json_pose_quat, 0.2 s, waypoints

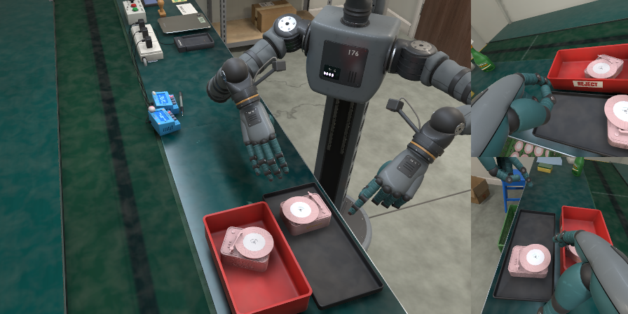R 459 -46 179, -28 38 -88, 87 50 -6, 96, tips 6 -17 120, 22 117 119, 4 120 123, -15 130 111, -36 120 89. L 524 191 181, 3 -32 -95, -98 18 -10, 0, tips 33 -78 94, 28 -110 122, 5 -40 64, -10 -38 59, -22 -37 54. Camera 1229 219 867, -67 -34 -66, -45 89 0
{"right": {"position": [0.459, -0.046, 0.179], "rotation": [0.224, -0.492, -0.836, -0.097], "gripper": 0.096, "thumb": [0.006, -0.017, 0.120], "index": [0.022, 0.117, 0.119], "middle": [0.004, 0.120, 0.123], "ring": [-0.015, 0.130, 0.111], "little": [-0.036, 0.120, 0.089]}, "left": {"position": [0.524, 0.191, 0.181], "rotation": [0.089, 0.626, -0.763, 0.136], "gripper": 0.000, "thumb": [0.033, -0.078, 0.094], "index": [0.028, -0.110, 0.122], "middle": [0.005, -0.040, 0.064], "ring": [-0.010, -0.038, 0.059], "little": [-0.022, -0.037, 0.054]}}

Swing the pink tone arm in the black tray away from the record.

{"right": {"position": [0.453, -0.075, 0.187], "rotation": [0.221, -0.517, -0.821, -0.103], "thumb": [0.006, -0.016, 0.121], "ring": [-0.015, 0.130, 0.110], "little": [-0.036, 0.121, 0.089]}, "left": {"position": [0.524, 0.191, 0.182], "index": [0.028, -0.109, 0.122], "ring": [-0.010, -0.037, 0.059], "little": [-0.022, -0.037, 0.055]}}
